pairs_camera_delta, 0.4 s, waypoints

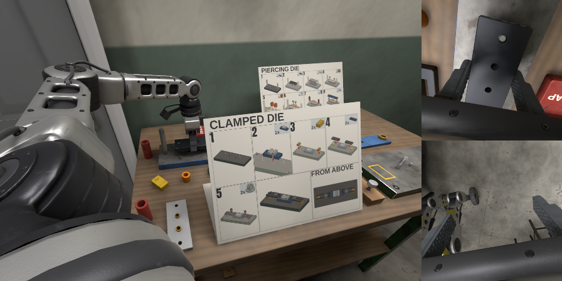R 493 289 -144, 0 81 58, 62 46 -64, 110. L -67 9 677, 0 82 57, -18 -56 81, 56. Base. Head 52 36. Camera 462, 0 -81 -58

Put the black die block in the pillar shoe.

R: position x=+0 y=+1 z=-1 rotation rx=+0.1 ry=+0.0 rz=+0.0 | L: position x=+0 y=+4 z=+2 rotation rx=-0.5 ry=+0.0 rz=-0.1 grip=-10 | base forward=+0 left=+0 turn_left=+0.0 | head pan=-0.1 tilt=+0.0
